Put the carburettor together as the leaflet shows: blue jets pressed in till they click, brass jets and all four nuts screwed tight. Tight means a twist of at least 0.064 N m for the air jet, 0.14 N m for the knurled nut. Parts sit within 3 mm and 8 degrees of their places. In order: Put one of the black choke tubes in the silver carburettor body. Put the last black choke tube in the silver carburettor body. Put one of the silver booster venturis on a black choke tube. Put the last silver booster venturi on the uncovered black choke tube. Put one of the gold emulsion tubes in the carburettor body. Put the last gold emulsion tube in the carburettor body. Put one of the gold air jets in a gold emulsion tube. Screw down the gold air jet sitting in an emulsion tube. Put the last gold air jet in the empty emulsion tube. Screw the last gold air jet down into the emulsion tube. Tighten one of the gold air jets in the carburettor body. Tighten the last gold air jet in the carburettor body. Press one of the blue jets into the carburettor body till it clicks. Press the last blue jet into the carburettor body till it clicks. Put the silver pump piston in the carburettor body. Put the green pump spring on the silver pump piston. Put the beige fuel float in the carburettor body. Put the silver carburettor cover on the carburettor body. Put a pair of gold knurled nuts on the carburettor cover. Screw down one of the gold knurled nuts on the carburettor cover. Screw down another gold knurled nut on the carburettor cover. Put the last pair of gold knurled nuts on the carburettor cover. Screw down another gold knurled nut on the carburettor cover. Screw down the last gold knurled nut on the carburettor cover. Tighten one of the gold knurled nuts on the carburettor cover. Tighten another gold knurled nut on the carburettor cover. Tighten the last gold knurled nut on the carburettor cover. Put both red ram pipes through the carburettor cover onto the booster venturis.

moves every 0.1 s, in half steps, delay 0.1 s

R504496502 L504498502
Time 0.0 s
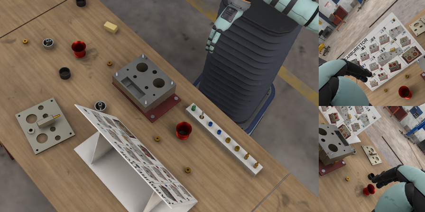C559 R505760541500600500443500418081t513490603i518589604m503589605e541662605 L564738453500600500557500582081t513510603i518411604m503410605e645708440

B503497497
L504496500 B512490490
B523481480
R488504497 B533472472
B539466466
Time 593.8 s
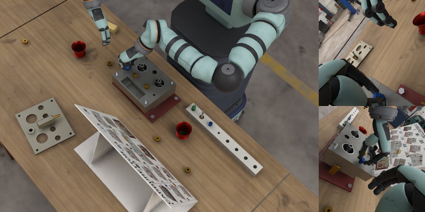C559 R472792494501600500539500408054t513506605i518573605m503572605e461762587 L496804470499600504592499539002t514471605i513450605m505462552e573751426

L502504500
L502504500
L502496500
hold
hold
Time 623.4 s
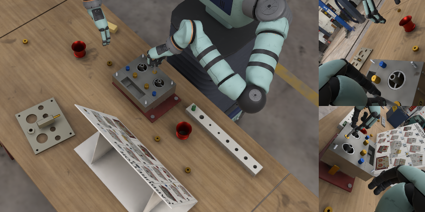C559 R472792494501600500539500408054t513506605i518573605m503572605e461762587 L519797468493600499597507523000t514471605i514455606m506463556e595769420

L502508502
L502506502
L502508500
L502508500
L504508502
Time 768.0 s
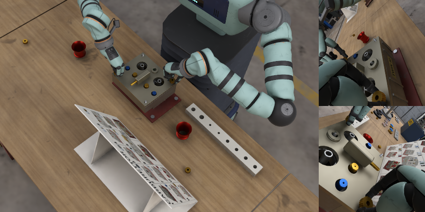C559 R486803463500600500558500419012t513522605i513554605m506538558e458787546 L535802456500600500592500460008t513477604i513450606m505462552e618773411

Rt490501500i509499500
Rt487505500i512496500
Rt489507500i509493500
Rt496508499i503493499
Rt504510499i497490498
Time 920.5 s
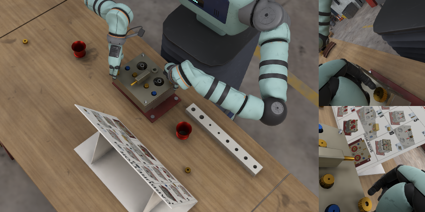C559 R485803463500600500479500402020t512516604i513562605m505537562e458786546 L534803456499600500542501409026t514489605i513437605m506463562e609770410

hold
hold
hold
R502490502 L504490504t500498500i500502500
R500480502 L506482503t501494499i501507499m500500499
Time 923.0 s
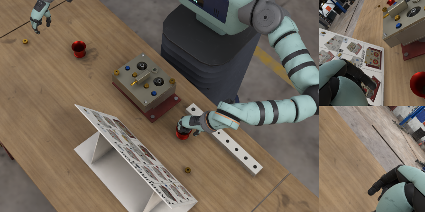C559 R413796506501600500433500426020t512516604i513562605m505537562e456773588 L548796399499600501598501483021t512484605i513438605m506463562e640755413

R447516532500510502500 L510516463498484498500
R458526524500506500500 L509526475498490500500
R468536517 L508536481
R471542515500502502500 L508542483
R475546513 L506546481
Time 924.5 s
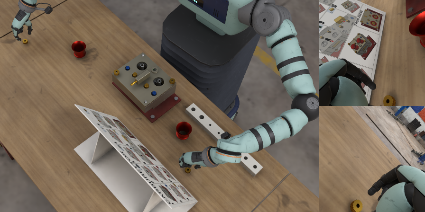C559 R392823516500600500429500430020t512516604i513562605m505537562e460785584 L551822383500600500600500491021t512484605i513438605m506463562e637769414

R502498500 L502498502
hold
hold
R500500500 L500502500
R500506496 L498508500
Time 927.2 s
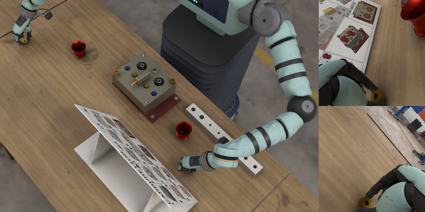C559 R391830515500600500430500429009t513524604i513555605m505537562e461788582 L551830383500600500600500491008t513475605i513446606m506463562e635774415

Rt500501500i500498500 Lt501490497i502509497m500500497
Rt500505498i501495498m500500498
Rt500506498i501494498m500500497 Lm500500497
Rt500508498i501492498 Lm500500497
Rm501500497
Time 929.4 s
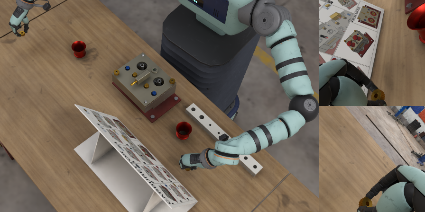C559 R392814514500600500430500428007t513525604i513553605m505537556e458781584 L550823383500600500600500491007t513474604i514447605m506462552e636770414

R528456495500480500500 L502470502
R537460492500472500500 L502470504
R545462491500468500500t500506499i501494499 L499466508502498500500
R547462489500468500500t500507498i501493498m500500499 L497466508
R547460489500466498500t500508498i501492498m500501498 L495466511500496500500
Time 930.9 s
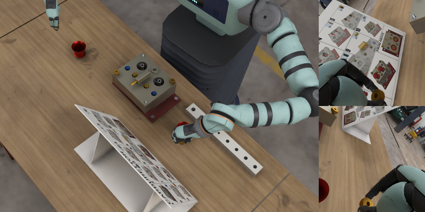C559 R433794505499600500512500401006t513526604i513552605m505537553e457774590 L541796396500600500600500508007t513474604i514447605m506462552e636755411

R576496492500466498500 L475482535502492500500
R574494494500466498500 L474490537500490500500
R572494497500466498500 L474494539500490500500
R574496492500466498500 L474496539500490502500
R573496490500466498500e496510476 L474498541500490502500
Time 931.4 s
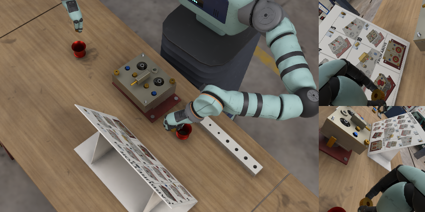C559 R453793502499600500542500409006t513526604i513552605m505537553e457774589 L534794406500600500598500518007t513474604i514447605m506462552e630755409

R573496490500466498500 L474498539500490500500
R571496491500466500500 L474496537500490500500
R572498493500466500500 L472496541500490500500
R570500493500468498500 L472498543500490500500
R569502491500468498500 L472498541500492500500
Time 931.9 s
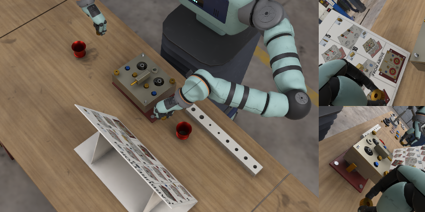C559 R472793500499600500568501427006t513527604i513552605m505537553e455776583 L526794417500600500596500527007t513474604i514447605m506462552e620756408

R565500489500466498500 L472498537500492502500
R557498486500466498500e493514450 L474498537500490502500
R550498483500466498500e494516444 L478496536500490500500
R548496481500466500500t501507499i501492498 L479496532498492500500
R548494479500468500500t501504499i501495499 L481496530498492500500
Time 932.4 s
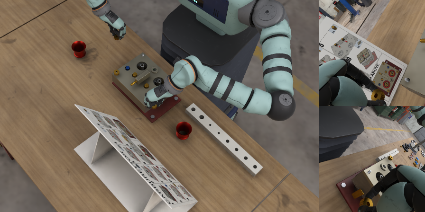C559 R487794495499600500588501453006t513526604i513552605m505537553e453778569 L518794426500600500593500536007t513474604i514447605m506462552e609757407

R548496479500468498500i501496499m500500502 L481496528500494500500
R550498479500468498500t501505499i501495499 L483498526500494500500
R548496479498468500500t501507498i501494498 L486498524500494500500
R546492481498468500500i501492498 L490500521t502492498
R544494481500468500500t500508498i501491497m500500499e510506437 L492504517500498500500
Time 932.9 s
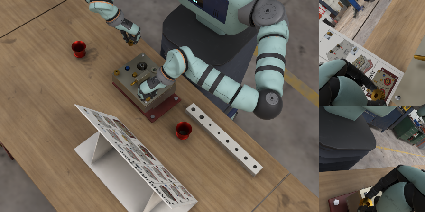C559 R500793489499600500598501482006t513526604i513552605m505537555e452778552 L514794433500600500591500541007t513474604i514447605m506462552e601757408

R542498482500470498500t500509498i501491497 L493506515500496502500
R537498484500476498500m500500498 L495506509
R531498489500480500500t501510497 L499506506
R521504494498486500500 L500506504
R514508497498492500500t501508498i501493498 L502504502
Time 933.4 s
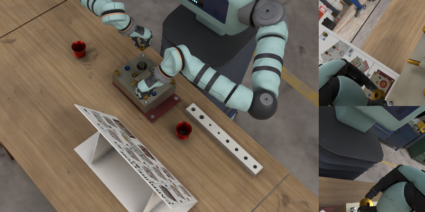C559 R509794485500600500600500504005t513527604i513552605m505537553e455779540 L512797435500600500591501542007t514474604i514447605m506462552e599759409

R506512499500496500500t501504499i501495499m500500501 L502504502
R502516500t501503499i501496499m500500502 L502504502
R500514500m500500503 L500504502
R500506502 L500502500
Ri500496499m500500502
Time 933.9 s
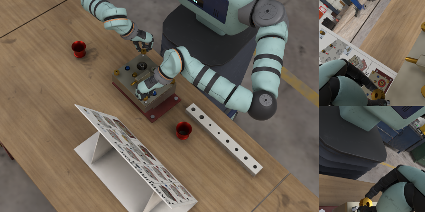C559 R509798484500600500600500506007t513526604i513552605m505537555e456782540 L512799435500600500591500542007t514474604i514447605m506462552e599760409

R502498502 Lt499492498
hold
hold
R500500502 L502498502
R500502502 L504500500
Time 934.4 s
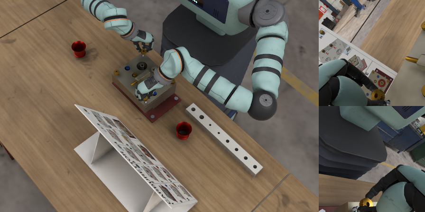C559 R509798484500600500600500506007t513526604i513553605m505537556e457782540 L512799435500600500591501542007t513474604i514447605m506462552e599760409

R502502502 L504500500
R502502502 L504500502
R500504502 L504500502
R500504502 L504500502
R500502502 L502500502
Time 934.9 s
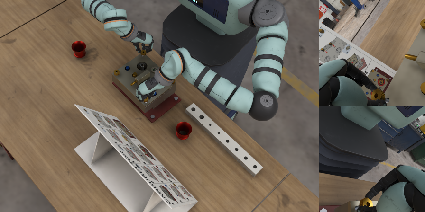C559 R509800485500600500600500506007t513526604i513553605m505537556e457783541 L513800435499600500591501542007t513474604i514447605m506462552e600761409

R500502502 L502502502
hold
hold
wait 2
L502498502
L502498504
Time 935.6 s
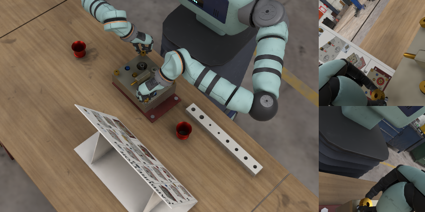C559 R509801485500600500600500506007t513526604i513553605m505537556e457783541 L513800435500600500591501542007t513474604i514447605m506462552e600761409

L502500504
hold
L500500502
L500500502
L502502502
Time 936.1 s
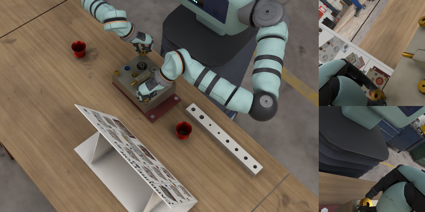C559 R509801485500600500600500506007t513526604i513553605m505537556e457783541 L513801435500600500591500542007t513474604i514447605m506462552e600762409

hold
L502500502
L502500502
L502502502
hold
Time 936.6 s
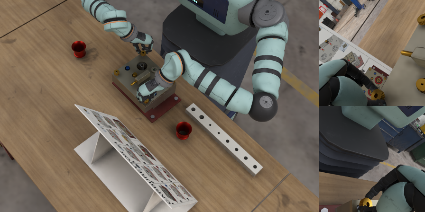C559 R509801485500600500600500506007t513526604i513553605m505537556e457783541 L513802435499600500591501542007t513474604i514447605m506462552e600763409

L502502502
hold
L502496502
Rt499504499
hold
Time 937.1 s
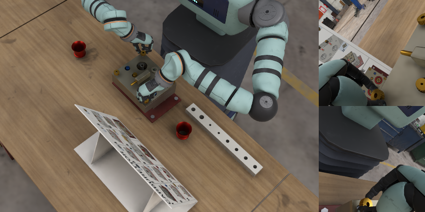C559 R509801485500600500600500506007t513526604i513553605m505537556e457783541 L513802435500600500591501542007t513474604i514447605m506462552e600763409

hold
hold
hold
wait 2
R502498502
R502500504
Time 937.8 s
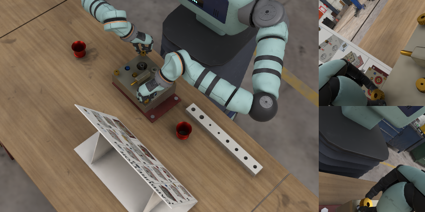C559 R509801485500600500600500506006t512526604i513553605m505537556e457783541 L513802435500600500591501542007t513474604i514447605m506462552e600763409

R502502504 Lt502493498i501509497
R502502502
R502502500
R502502500
R502496502t501506499i501496499
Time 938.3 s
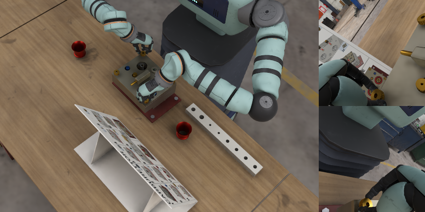C559 R509802485500600500600500506007t513525604i513552605m505537556e457784542 L513802435500600500591501542007t513474604i514447605m506462552e600763409

Ri501495499
R502496500
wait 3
Rt500505499i500496499
hold
R502498500
hold
hold
Rt500507498i501495498
Rt500508498i501494498m500500499
R502500500t500509498i501493498
Ri501492498m500500498
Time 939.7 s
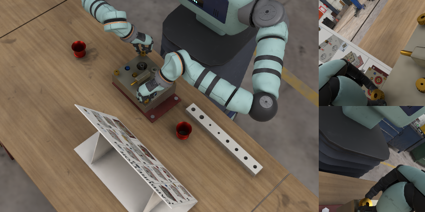C559 R509802485500600500600500506006t513526605i514552605m505537556e457784542 L513802435500600500591501542007t513474604i514447605m506462552e600763409

Rt500510497i501491497m500500498
R502500498
Rm500500498
R502498500
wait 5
Lt501489497i501511497
Lt500496499i500503499m500500501
Lt500505500i500495500m500500502
hold
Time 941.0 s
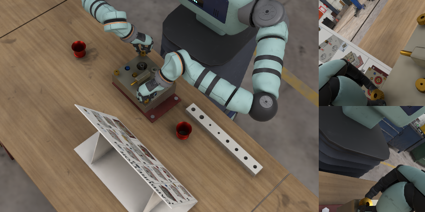C559 R509802485500600500600500506006t514526605i514551605m505537553e457784541 L513802435500600500591501542008t513474604i513445605m506462553e600763409

Lt501504500m500500502
Lt501502500i499499500m500500502
Lt502501500
Lt501499500i499501500m500500502
Lt501494499i501506499
Lt500489498i501511498
Lt500486497i502514497
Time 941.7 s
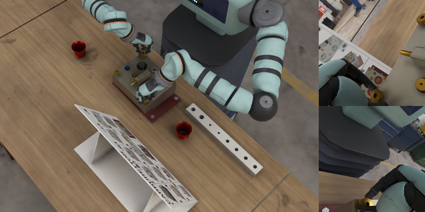C559 R509802485500600500600500506006t514526605i514551605m505537553e457784541 L513802435500600500591501542009t515475604i513445605m506462557e600763409

Lt498489497m500500501
Lt497489497i502512497
Li503512496
Lt498488497i504512496
Lt497487497i504512496
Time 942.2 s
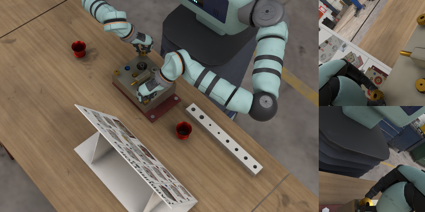C559 R509802485500600500600500506006t514526604i514551605m505537553e457784541 L513802435500600500591501542006t512473604i515447605m506462558e600763409

Li503512496
Lt498486497i502513496
Lt500486498
Lt501486498i500513497
Lt496498500i503502500
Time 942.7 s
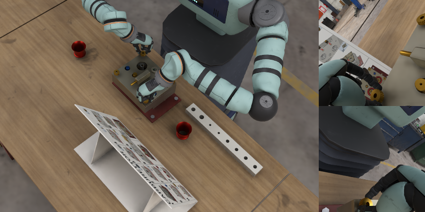C559 R509802485500600500600500506006t514526604i514551605m505537553e457784541 L513802435500600500591500542002t505471605i522450605m506462558e600763409

L502498498t494500499i505499500
Lt496502500i504497500
Lt500504500i500495500
Lt507507500i493493500
Lt512506500i488494500
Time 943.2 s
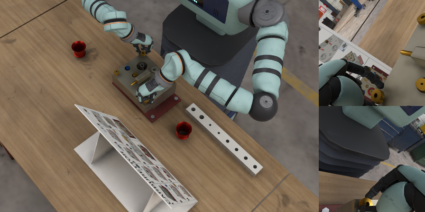C559 R509802485500600500600500506006t514526605i514551605m505537553e457784541 L513802435500600500591501542007t502474605i524446605m506462558e600763409

Lt512505500i488496500
Lt508499499i493502499
Lt504492498i498509498
Lt502486497i501514497
Lt498488497i502513497
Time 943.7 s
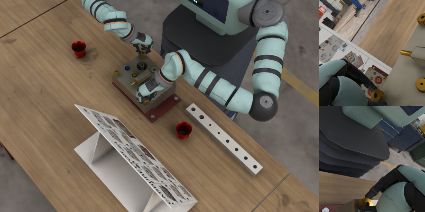C559 R509802485500600500600500506006t514526604i514551605m505537553e457784541 L513802435500600500591501542007t514474604i513446605m506462558e600763409

Lt498489497
Lt498489497i503512497
Lt498488497i503512496
Lt498487497i504513496
Lt497486497
Li503513496
Lt499486497i501513496
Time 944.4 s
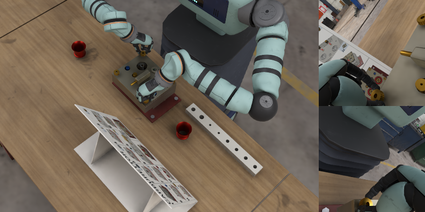C559 R509802485500600500600500506006t514526604i513551605m505537553e457784541 L513802435500600500591501542005t509473605i519448605m506462558e600763409

Rt499510497i501492498 Lt501486497i500513496
Lt496497500i502502500
Lt495500500i503499500
Lt495501500i504498500
Lt498503500i501497500
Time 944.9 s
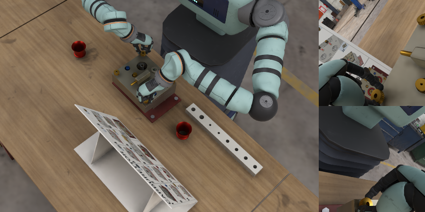C559 R509802485500600500600500506006t514526604i514552605m505537553e457784541 L513802435500600500591501542002t502471605i525450605m506462558e600763409

Lt504506500i496494500
Lt511507500i490493500
Lt513505500i487495500
Lt510501499i491500500
Lt505494498i496506499
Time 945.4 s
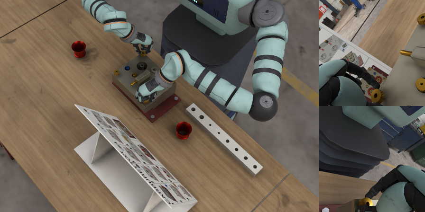C559 R509802485500600500600500506006t514526604i514552605m505537553e457784541 L513802435500600500591501542013t511477605i515442605m506462558e600763409

Lt502488497i500512497
Lt501487497i502513497
Lt498489498i502512497
hold
Lt497489497i503512496
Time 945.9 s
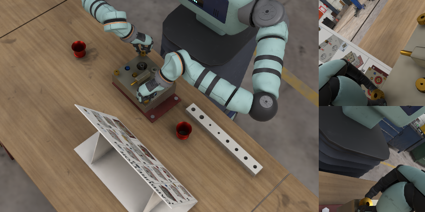C559 R509802485500600500600500506006t514526604i514552605m505537553e457784541 L513802435500600500591501542006t514473604i513447605m506462558e600763409

hold
Lt497487497i504512496
Li503513496
Lt499486497i503513496
Lt501486497
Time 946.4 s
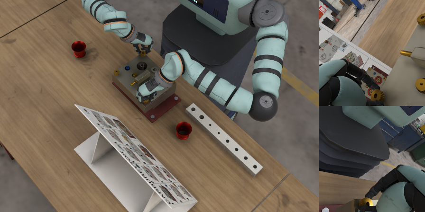C559 R509802485500600500600500506006t514526604i514552605m505537553e457784541 L513802435500600500591501542004t507472604i519448605m506462558e600763409

Li499512497
Lt496499500i503500500
Lt495502500i505498500
Lt496503500i504497500
Lt502505500i499495500
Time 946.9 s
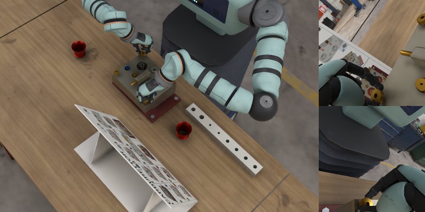C559 R509802485500600500600500506006t514526604i514552605m505537553e457784541 L513802435500600500591501542002t501470604i525450605m506462558e600763409

Lt508507500i492494500
Lt513506500i488494500
Lt511503500i489497500
Lt507497499i494503499
Lt503491498i498510498
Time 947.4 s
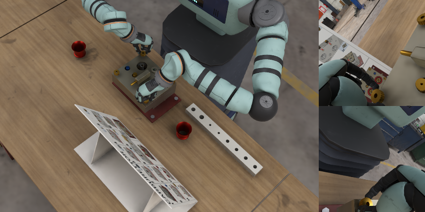C559 R509802485500600500600500506006t514526604i514552605m505537553e457784541 L513802435500600500591501542012t513477604i514442605m506462558e600763409

Lt501487497i501514497
Lt498489497
Li502511497
Lt498489498i503511497
Lt498488497i504512496
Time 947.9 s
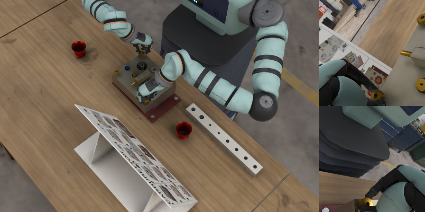C559 R509802485500600500600500506006t514526604i514552605m505537553e457784541 L513802435500600500591501542006t513473604i514447605m506462558e600763409

Lt498488497
Lt498487497i503512496
Lt499486497i502513496
Li502513497
hold
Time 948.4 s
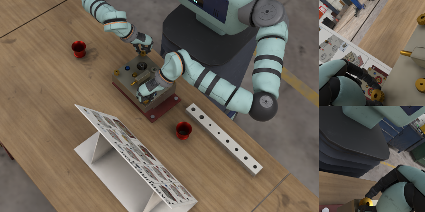C559 R509802485500600500600500506006t514526604i514552605m505537553e457784541 L513802435500600500591501542003t506471604i521450605m506462558e600763409

Lt497498500i503502500
Lt495501500i504499500
Lt495502500i504497500
Lt499504500i500495500
Lt505506500i494493500
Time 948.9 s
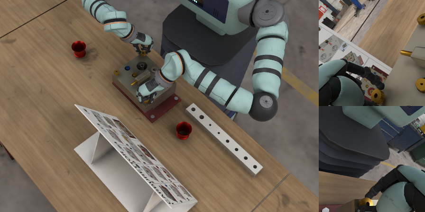C559 R509802485500600500600500506006t514526604i514552605m505537553e457784541 L513802435500600500591501542004t500472604i526448605m506462558e600763409

Lt512506500i489494500
Lt513505500i488496500
Lt509500499i492501499
Lt504493498i497507498
Lt502487497i501513497
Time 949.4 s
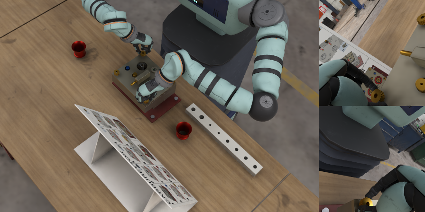C559 R509802485500600500600500506006t514526604i514552605m505537553e457784541 L513802435500600500591501542010t514476604i513445605m506462558e600763409

Lt498488497i502513497
Lt498489498
Li502511497
Lt498489498i503511497
Lt497488497i503512497
Lt497487497i503512496
